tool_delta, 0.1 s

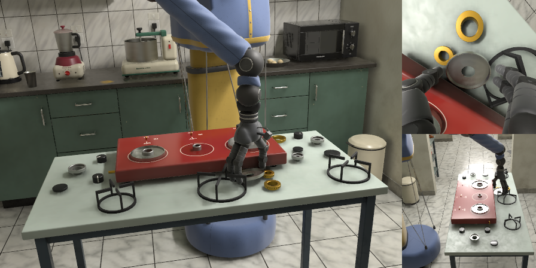R 135 596 1250, 1 100 1, -72 1 -69, 114, tips 0 -69 177, 15 67 178, -15 67 178. Base. Camera 632, -2 34 94, 100 5 0

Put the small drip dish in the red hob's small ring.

R500500503500500500501t500500500i500500500m500500500 B500500500
